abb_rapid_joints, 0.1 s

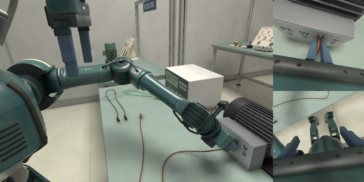R joints 148 13 -96 90 -33 98 -103, 289 5 392, 0 0 -100, 0 -100 0, 110. L joints 95 9 -116 60 -120 55 83, 711 94 59, 69 16 -71, 22 -98 0, 12. Torso joints 358. Base. Camera 403 -368 469, 0 93 -38, 100 -3 -6
T_ROB_R: MoveAbsJ [148.2,13.2,-96.3,89.7,-33.4,98.0,-102.6], vmax, fine, tool0;
T_ROB_R: g_MoveTo 110.0;
T_ROB_L: MoveAbsJ [94.8,8.6,-116.3,59.8,-120.4,55.3,82.8], vmax, fine, tool0;
T_ROB_L: g_MoveTo 11.7;
Set_torso [357.8];
Set_base [0.0,0.0,0.0];

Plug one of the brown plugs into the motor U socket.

T_ROB_R: MoveAbsJ [148.2,13.2,-96.3,89.8,-33.4,98.0,-102.5], vmax, fine, tool0;
T_ROB_L: MoveAbsJ [94.8,8.7,-116.3,60.2,-120.5,55.4,83.0], vmax, fine, tool0;
T_ROB_L: g_MoveTo 26.7;
Set_base [0.2,0.0,0.0];
